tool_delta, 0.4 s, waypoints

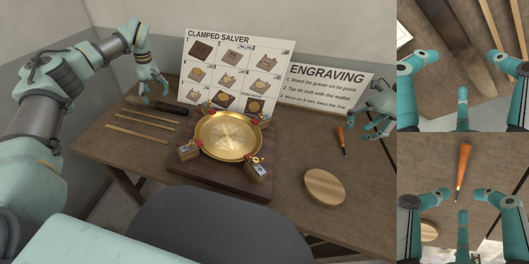R 539 401 358, -1 100 -1, 79 0 -61, 41, tips 0 -31 147, 23 14 147, -24 14 147. L -197 423 582, 0 100 0, -34 0 -94, 82, tips 0 50 146, 42 -25 147, -42 -25 147. Base. Head 16 49. Camera 1288, 0 76 66, 100 0 0

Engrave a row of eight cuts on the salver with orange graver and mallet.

R522490522499501469488t500503500i500500500m500500500 L500500500500500500501t500500500i500500500m500500500 B500500500
